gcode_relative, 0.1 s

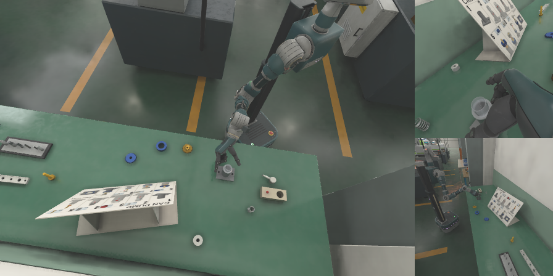R 317 -652 891, 78 -20 -59, -26 -97 -2, 71, tips 15 -12 123, 15 106 124, 6 43 74, -10 40 66, -22 39 59. Base. Camera 493 -955 1753, -36 31 -88, 53 84 8

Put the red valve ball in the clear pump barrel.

G91 G1 X1.2 Y1.1 Z9.3 A0.2 B0.7 C-0.5 S63.0
M100 (thumb) -0.5 10.1 2.0
M100 (index) -0.9 -9.6 1.6
